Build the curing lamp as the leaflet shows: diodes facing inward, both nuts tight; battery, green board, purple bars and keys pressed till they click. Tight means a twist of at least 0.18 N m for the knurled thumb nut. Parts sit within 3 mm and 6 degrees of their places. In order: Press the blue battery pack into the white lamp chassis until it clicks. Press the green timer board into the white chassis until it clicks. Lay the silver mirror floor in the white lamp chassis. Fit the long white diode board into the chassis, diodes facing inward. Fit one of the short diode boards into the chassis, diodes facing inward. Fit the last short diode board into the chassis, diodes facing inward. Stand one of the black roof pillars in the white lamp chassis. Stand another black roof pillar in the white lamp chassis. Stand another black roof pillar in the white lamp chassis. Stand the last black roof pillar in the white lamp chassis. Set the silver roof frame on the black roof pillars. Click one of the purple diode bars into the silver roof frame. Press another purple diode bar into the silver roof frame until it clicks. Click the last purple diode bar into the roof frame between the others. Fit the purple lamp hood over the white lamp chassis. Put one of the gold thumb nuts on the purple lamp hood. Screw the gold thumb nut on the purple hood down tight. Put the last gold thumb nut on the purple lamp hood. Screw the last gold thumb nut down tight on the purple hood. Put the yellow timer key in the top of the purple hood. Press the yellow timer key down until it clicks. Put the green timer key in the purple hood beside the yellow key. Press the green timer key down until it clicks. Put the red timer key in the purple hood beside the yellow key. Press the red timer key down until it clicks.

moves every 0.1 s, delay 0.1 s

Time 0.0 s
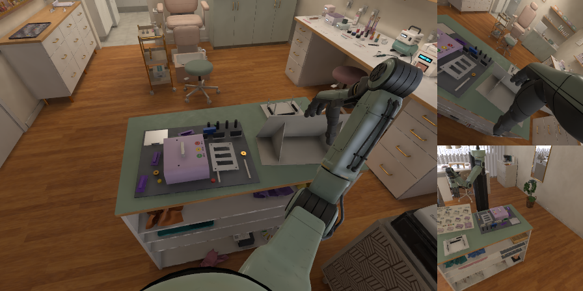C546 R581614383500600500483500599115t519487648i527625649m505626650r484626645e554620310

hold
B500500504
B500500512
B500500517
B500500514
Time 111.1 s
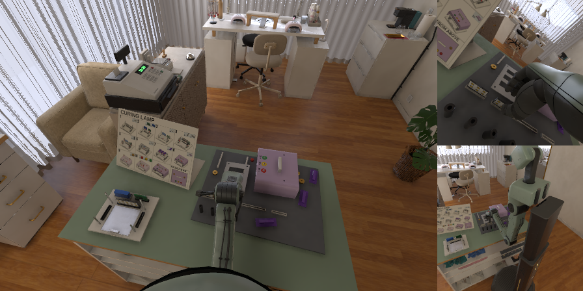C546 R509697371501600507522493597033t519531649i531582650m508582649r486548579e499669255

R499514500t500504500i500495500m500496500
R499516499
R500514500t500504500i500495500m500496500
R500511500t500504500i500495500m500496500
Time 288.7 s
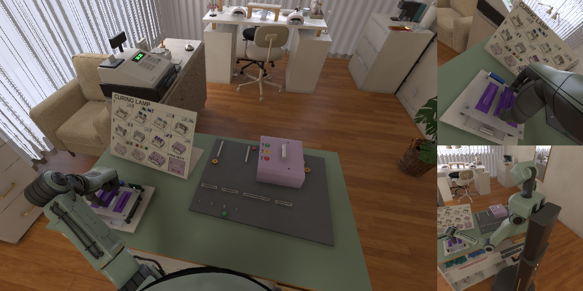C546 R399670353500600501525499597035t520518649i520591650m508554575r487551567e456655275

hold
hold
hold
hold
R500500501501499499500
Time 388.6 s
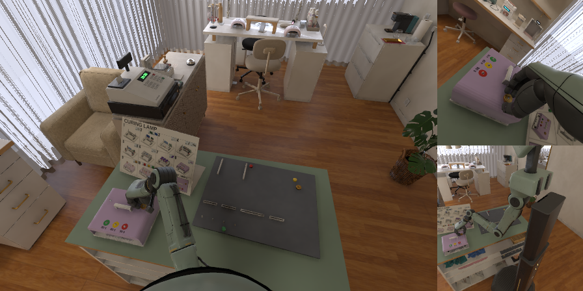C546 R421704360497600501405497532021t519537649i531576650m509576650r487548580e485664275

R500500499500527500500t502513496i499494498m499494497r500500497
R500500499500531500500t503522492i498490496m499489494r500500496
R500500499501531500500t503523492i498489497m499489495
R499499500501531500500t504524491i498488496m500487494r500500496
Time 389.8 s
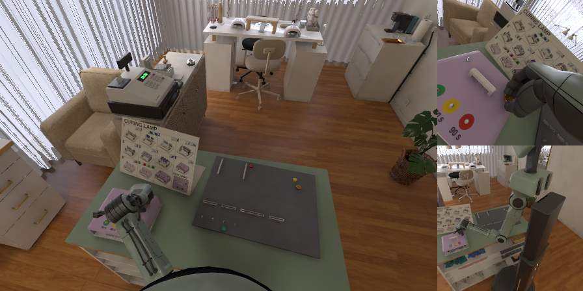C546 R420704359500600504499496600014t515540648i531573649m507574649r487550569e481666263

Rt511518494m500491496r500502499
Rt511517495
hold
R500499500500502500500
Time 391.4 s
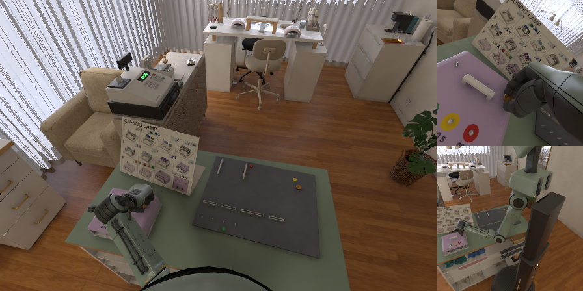C546 R420704359501600503522497598016t517539648i531574650m508574649r487552568e475665266

R500499500500510500500
R500499500500507500500
Rt503518494i498491497
hold
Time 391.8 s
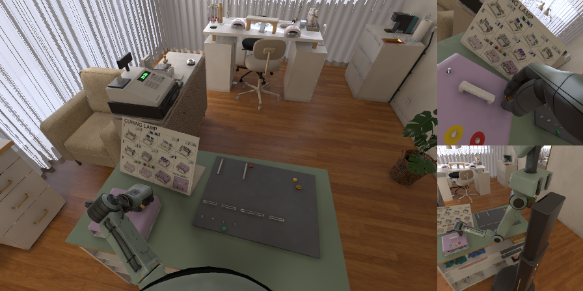C546 R420704359501600503533497594015t524540648i531573650m508575650r487552568e474664267

Rt502516495i498492497
Rt502516495m500491497
Rt501515495
Rt501512496i498494498m500493497
R502500500500498500500t501504499i499498499m500497499
R502500500500495500500t501500500i500501500m500500499
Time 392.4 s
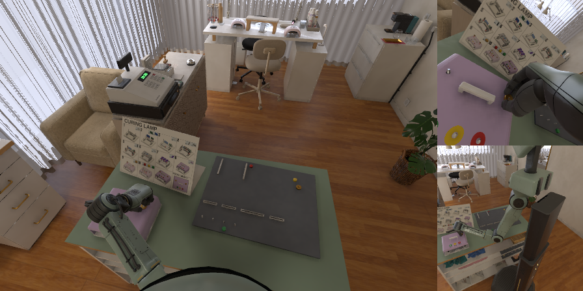C546 R420704359501600503532497595016t523539648i531573649m508575650r487552568e474664267

R502500499500487500500t501500500m500501500
R502500499500479499500t500499500i500501500
R501500500500473500500i500501500m500501500
R501500500500469500500t499497500i500502500m500503500
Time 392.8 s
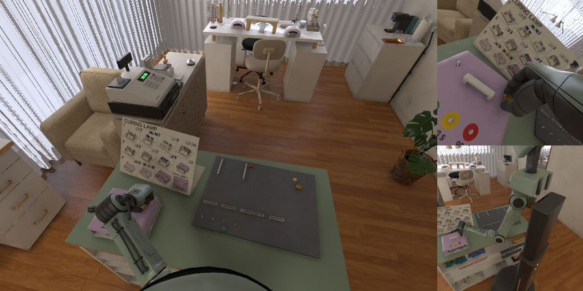C546 R420704360501600503504497600020t524537649i531575650m508577650r487552568e479666264

R502500500500468500500t499497500i500503500m500504500
R502500500500469501500t499497500i500502500m500502500
R501500500500470501500t499498500r500499501
R501500500500470501500t498499500m500499500r500498503
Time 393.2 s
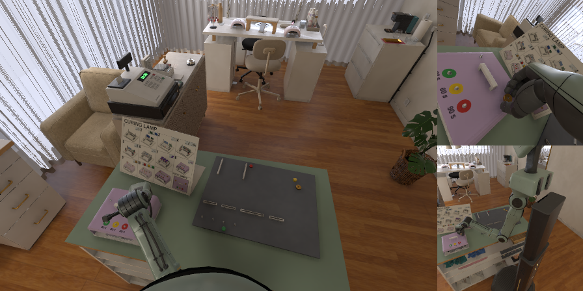C546 R420704359500600503458498591025t524534649i531578650m508580650r487552568e484667263

R501500500500470501500t498499500r500498504
R501500501500469501500r500499504
R500500501500469501500t498499500r500499503
R500500501500468501500i500501500r500499504
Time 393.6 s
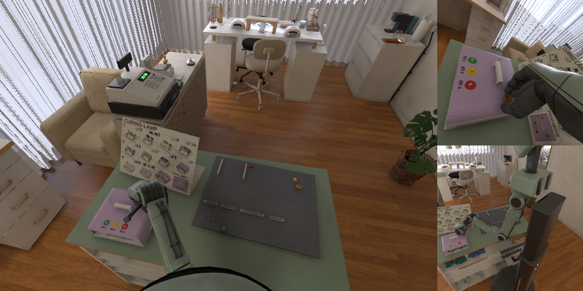C546 R421704359498600502422497562026t522534649i531578650m508579650r487550573e486666268

R501499501500467500500r500499505
R501499501500470500500t499500500i499501500r500499505
R500499501499483501500
R500500500499495501500t499500500r500500502
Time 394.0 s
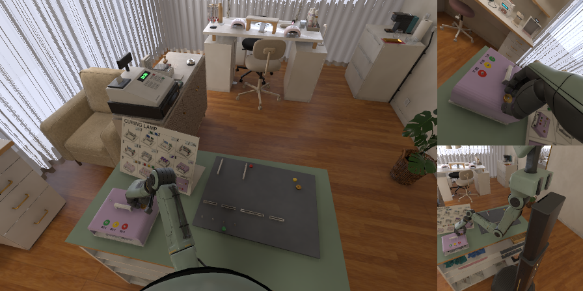C546 R421704360497600501404497527026t520533649i531579650m508579650r487548578e484663277

R500500500500499500500
Rr500500501
hold
R500500500t500502500i500498500m500498500
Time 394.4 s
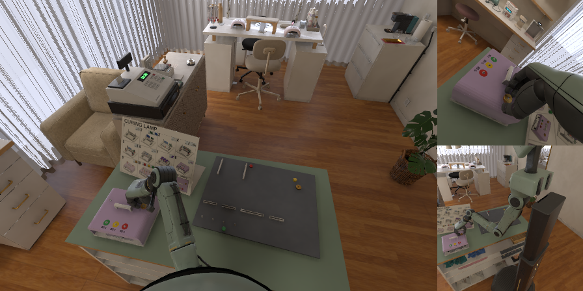C546 R421704360497600501404497526027t520533649i530579650m508579650r487548579e484663278

R500500500500502500500t500505500i500496500m500495500
R500500500500507500500i500496500
R500500499500514500500t500504500i500495500m500495500
R500500499500521500500t500508498i500496499m500496498
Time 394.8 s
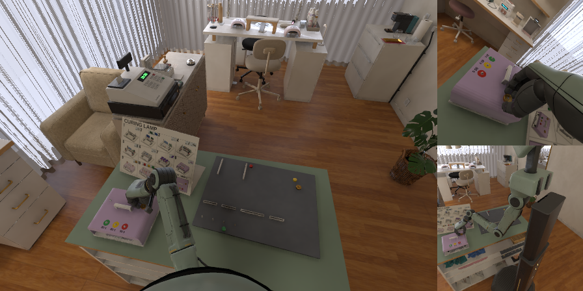C546 R421704360497600501407497537020t519537649i531576650m508575650r487548579e485664275

R500500499500527500500t502522492i499490496m500490495r500500497
R500500499500531500500t504530488i498486495m499486493r500500496
R499499499501532500500t505527490i498488496
R499499500501531500500t507526491i497487496m499485494r500500497
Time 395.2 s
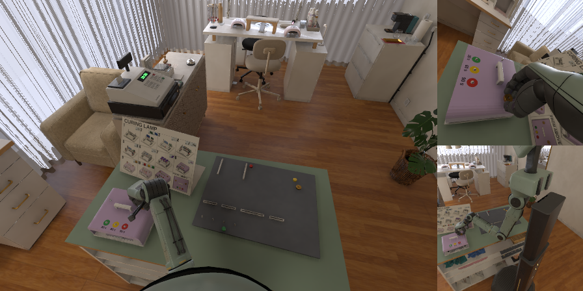C546 R421704359498600502432497574014t515541647i532573649m507574649r487548576e486667266

R499499501501530500500t510525491r500500497
R499499501501531499500t512524491i497489496m500486494r500500497
R500499501500532499500t513522493i497491497m500487495r500501497
R500499500500532500500t514520494i497492497m500488495r500501497
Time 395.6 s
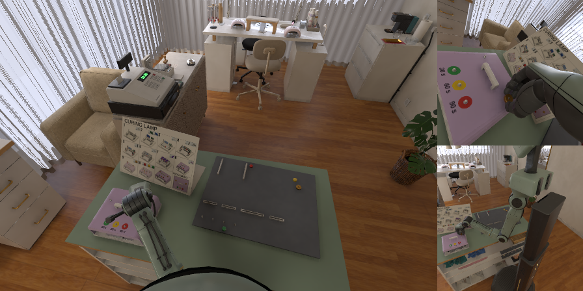C546 R421704360499600503473497596014t513540647i531573649m507573649r487549572e484667263

R498499500500528500500t514518494m500491496r500501497
R498500500500516499500t513517495i498491497m500494497r500501497
Rt513517495
R499500500500501500500r500501498
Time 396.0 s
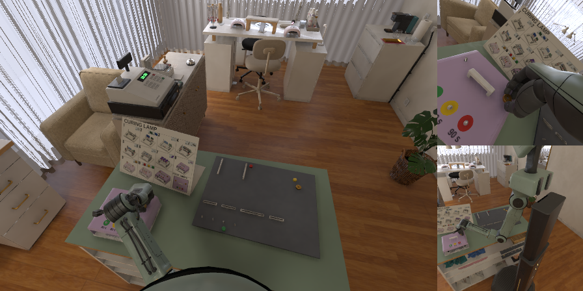C546 R421704360500600503499497600015t515539648i531574650m507572649r487550569e480666264

Rr500502499
hold
hold
R497500500500506500500t512518494i497489496m500495498
R497500500500511500500
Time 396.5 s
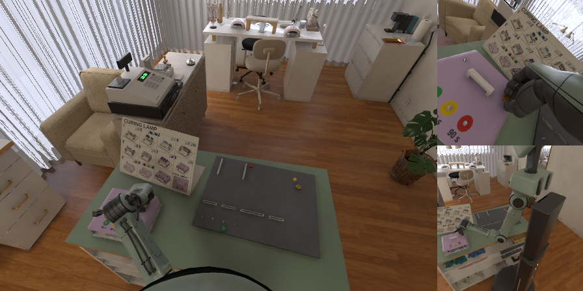C546 R421704360500600504500496600015t517539648i531575650m507571648r487552568e479666264

R497501500499511500500
R497501500499509500500t513519494
R497501500500506500500t514520493i498488496
R498502500t510521493m500494498
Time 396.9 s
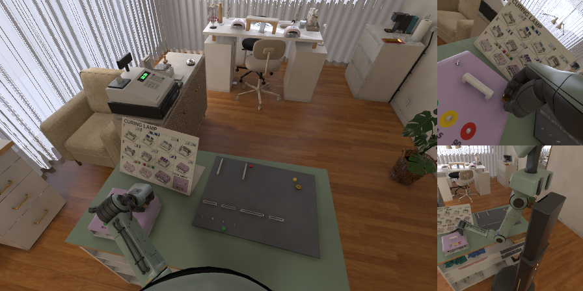C546 R420703360501600504516496599014t522540648i530574649m507571649r487552568e477665266

Rt505517494i499491497
Rt501509498i499495499m501496498r500499501
Rt495506498i500497499r500499502
R498506500499499500500t495507498m501495498
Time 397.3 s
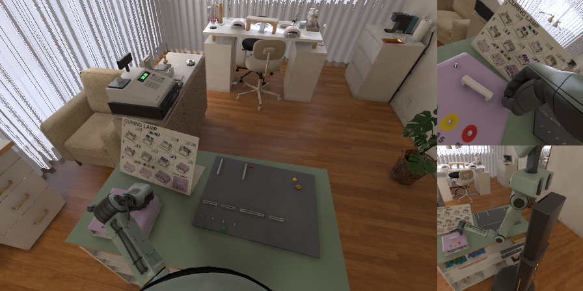C546 R420702360501600504517496598005t527546646i530570648m507571649r487551569e476665266

Rt495509497i500497499m500495497
R498506500499500500500m500494497
R498506500499505500500i499496499r500500499
R498506500499510500500i499497499r500500498
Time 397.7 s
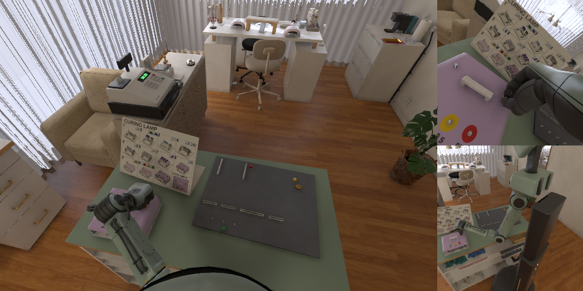C546 R420702360500600504519496598005t526546646i530570648m507571649r487551570e476665266

R498506500499510499500t496508497m500495497
R499506500499508499500
R499506500499505499500
hold
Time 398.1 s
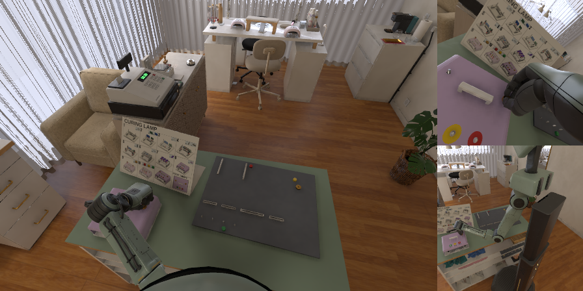C546 R420702360501600504533496594006t523546646i530569648m507573649r487551568e473664268

Rm501493497r499501500
R500506500499499500500
hold
hold
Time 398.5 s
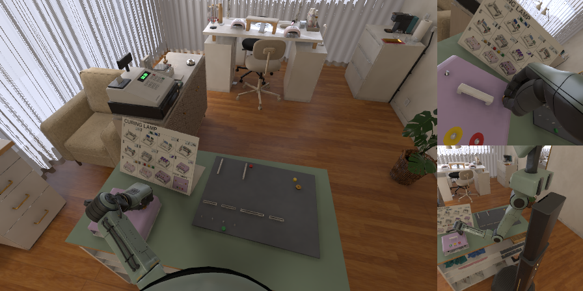C546 R420702360501600504534496594006t523546646i530569648m508573649r486552568e473664268

R499506500499497499500t498509497m500493497
R500506500499494499500t498504499i501500500m500496498r501499502
R500506500499486500500t497494501i501505501m500502499r501497508
R500506500499478500500t496488503i501509502m501506501r501498508
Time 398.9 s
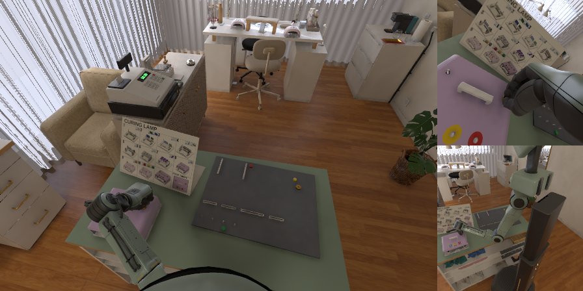C546 R420702360501600504528496596006t524546646i530570648m507572649r486551569e475664267

R501506500499472500500t495486503i501509502m501507501r500499507
R502507499499469500500t495485503r500499506
R503507498500468499500t495484503i500502500m500502500
R503505499500468500500t496488502
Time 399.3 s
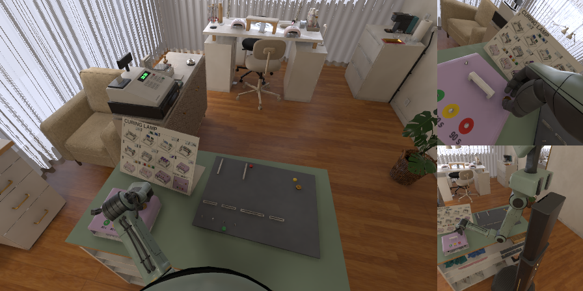C546 R420703360500600503486497599026t520534649i531579650m508579650r487549578e482667263

R501501500500469501500t500499500
R501501500500470501500t501503499
R501501500500470500500t501505499
R501500500500469500500
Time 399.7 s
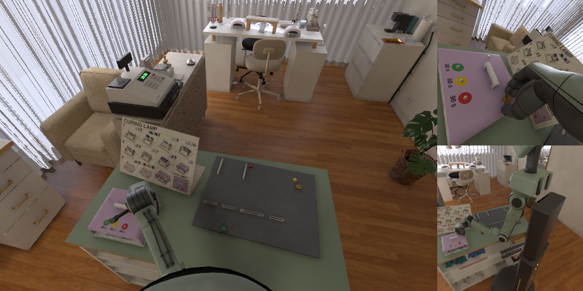C546 R420704360499600503444497582030t519531649i531579650m508579650r487548580e486667265

R501500500499468501500
R501501501499468501500
R500500502499467501500
R500499501499470501500
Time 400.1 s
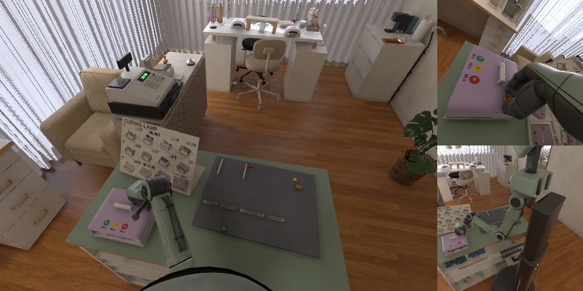C546 R421704360498600502412497547028t519533649i531579650m508579650r487548580e485664274

R500499500500482501500
hold
hold
R501500500499502500500
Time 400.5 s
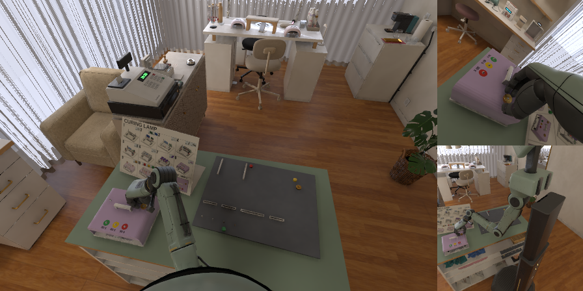C546 R421704360497600502404496526027t519533649i531579650m508579650r487548580e484663277

R500500500499505500500t500504500i500496500m500496500
R500501500500513500500m500495500
R500500499500521500500t500504500i500496500m500495500
R500499498500526500500t500504500i500501500m500496500
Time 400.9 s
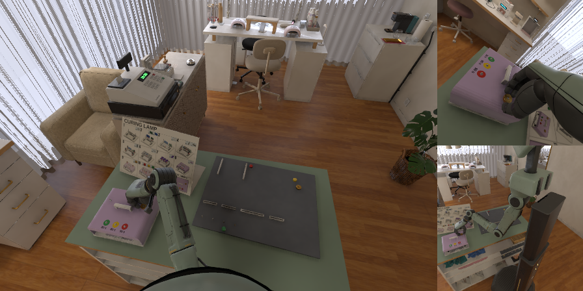C546 R421704360497600501408497540021t519536649i531576650m508576650r487548580e485664273

R500500499501530499500t501506498i499497499m500497499r500500499
R499500499501531499500t502520494i498490497m499490496r500500497
R499500499501531500500t504531487i498483494m499484492r500500496
R499500499501531500500t505530488i498485495
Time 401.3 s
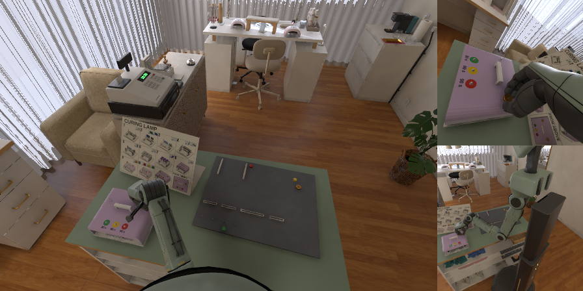C546 R421704360498600502435497576017t517539648i530575649m508574650r487548578e486667264

R499500499500530500500t508529489i498485495m499485493r500500496
R499499500500530500500t510527490
R499499500500532499500t512525491i497487496m499485494r500500497
R498499500501530499500t513523492i497488496m500488495r500501497
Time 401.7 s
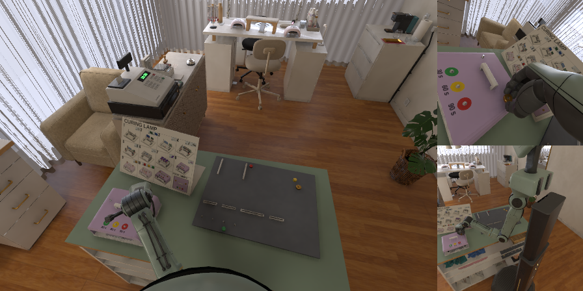C546 R421704359499600503476497597013t513541647i532574649m507572649r487548574e482667263

R498499500501519500500t513521493i496489496m500491496r500501497
R499500500t514519494i497490497m500491496r500501497
Rt514517495i497491497m500491496r500501497
Rt515516495m500492496
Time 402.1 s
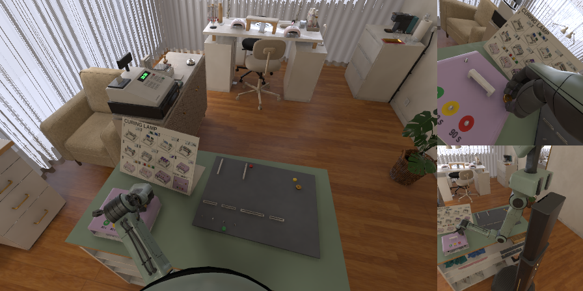C546 R420704360499600504498496600014t513541647i532574650m507573649r487550570e480666264

Rt514515496r500501498
Rt514515496m500493497r499502499
R499501500500502499500t513516496m500492497
R499501500500506500500t513517495
